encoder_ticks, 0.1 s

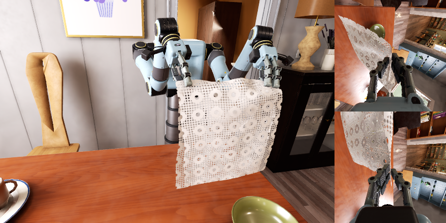R joints 64 -10 85 -1 -98 -89, 715 -133 405, 73 16 -66, 67 2 74, 3. L joints 62 -8 86 6 -96 -88, 714 135 394, 73 -23 -64, 66 0 75, 5. Torso joints 407. Camera 1190 -276 527, -91 16 -38, 17 99 2
2778,1931,3012,2037,937,1035,3,2753,1960,3030,2116,953,1046,5,407

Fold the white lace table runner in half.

2788,1893,2986,1986,954,1042,2,2762,2022,3007,2222,966,1043,4,407
